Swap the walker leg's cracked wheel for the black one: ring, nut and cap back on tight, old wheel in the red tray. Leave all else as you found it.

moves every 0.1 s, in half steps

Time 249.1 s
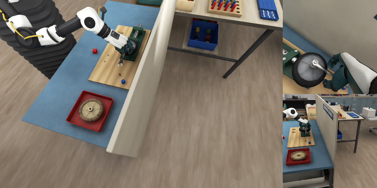C563 R475632388508599509597494478047t515515624i524577625m506578625r490540566l479539560e368603383

hold
hold
R498498502
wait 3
Rt500505500i500496500m500495500
hold
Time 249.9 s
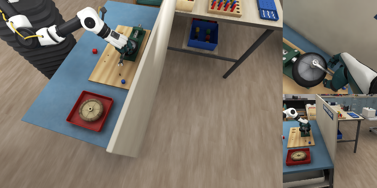C563 R475632388508599509597494478042t515518624i524575625m506575625r490540566l479539560e368603383

Ri500496500m500495500
Rt500504500i500496500m500495500
Rm500495500
Rt500503500i500497500m500495500
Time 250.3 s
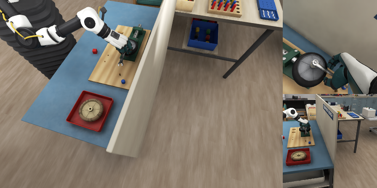C563 R475632388508599509597494478032t515522624i524571625m506568625r490540566l479539560e368603383

Rt500503500i500497500m500495500
Rt500503500i500497500m500495500
Rt499503500i500497500m500495500
Rt499504500i500497500m500495500
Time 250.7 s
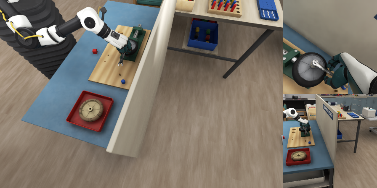C563 R475632388508599509597494478024t515526624i524567625m506562625r490540566l479539560e368603383

Ri500497500m500495500
Rt500504500i500497500m500495500
Rt500504500i500497500m500499500
Rt500504500i500497500m500501499
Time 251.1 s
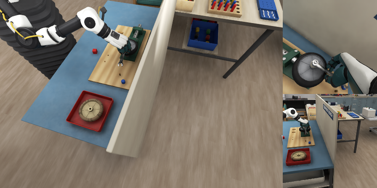C563 R475632388508599509597494478016t515530624i524563625m506559626r490540566l479539560e368603383

Rt500504500i500499500
Rt500504500i500502500
Rt500504500
Rt500504500m500501500
R498494502496500499500t501504499i499498500m500498500
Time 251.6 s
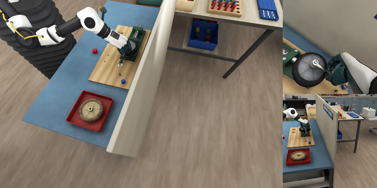C563 R474632388508599509597494478013t515534624i524565625m506561625r490540566l479539560e368603383

R498490502492500501500t501510496i499494499m500495498r500500497l500500497
R499488504489500502500t502515494i499492498m499492497l501500497
R499488504489500502500t501514495r500500497
R498492502m499491496r500500497l501501497
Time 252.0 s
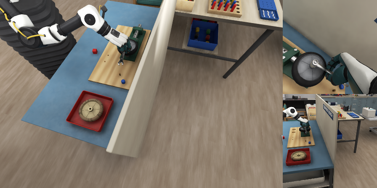C563 R474631388507600503598494479009t515537623i523561624m506561625r490540563l479539557e369604385

R500492500500500500500r500500497
R498492500502500498500r500500497l500500498
R498492502504500499500r500500497l500500498
R496492501506500499500
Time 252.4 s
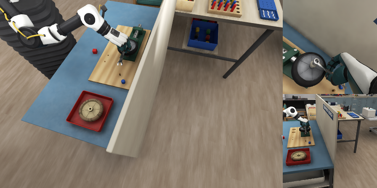C563 R474630388507600504598494479008t515537623i523560624m506560625r490540559l479540554e369604384

hold
R498494500504500499500i499495499m500492497r500501498l500501498
R500494502504500499500
R498492502
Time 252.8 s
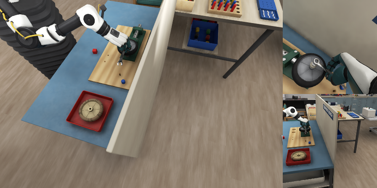C563 R475630388508599507597494478008t515537624i523561625m506560625r491540557l479541552e369603383

R498492502r499502499l500501499
R498492500
R498492500498500500500
R498492502
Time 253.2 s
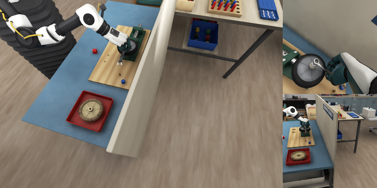C563 R475629388508599507597494478008t515536624i523561625m506560625r490542556l478542551e369603382

hold
R498494502
hold
hold
R498484502
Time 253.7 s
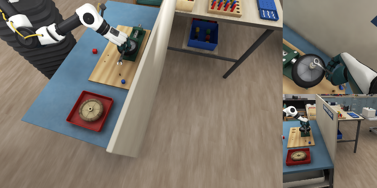C563 R475628388508599507597494478008t515536624i523561625m506560625r490542556l478542551e369603382

R497472504
R494470511498500500500
R490474525498500502500
R485484552496500501500
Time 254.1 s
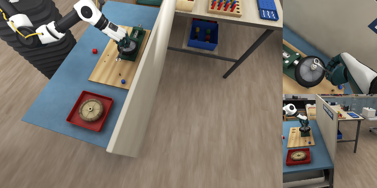C563 R473623391507600506597494478008t515536624i523561625m506560625r490542556l478542551e370602383

R478494580496500501500
R471506603494500501500t500513496m500492496r500501500
R468512616491500503500
R466520618491500503500
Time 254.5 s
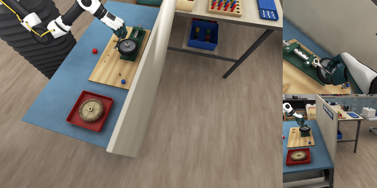C563 R468625413506600501598494479008t515536624i523560625m507559625r490543556l478542551e370613403

R466526618493500503500
R465536614493500503500
R468542608492500501500
R468554604492500501500
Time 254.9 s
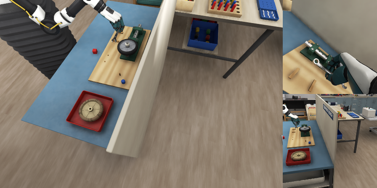C563 R461634437505600496598494479008t515536624i523560625m507559625r490543556l478542551e364619432

R470564596494500501500
R476568573496500501500
R484566548
R492552523
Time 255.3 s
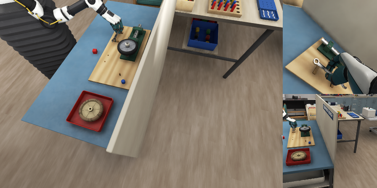C563 R457649450504600493598495479008t515536624i523560625m507559625r490543556l478542551e355620447

R497534508500500500500
R498520502
R498514500
hold
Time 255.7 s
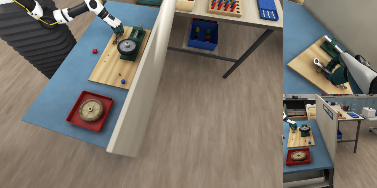C563 R457654450504600493598495479008t515536624i523560625m507559625r490543556l478542551e354620447

R498500502
R498496502
hold
Rt499510496i500496498m499494497
Rt500503499i500499500m500498499
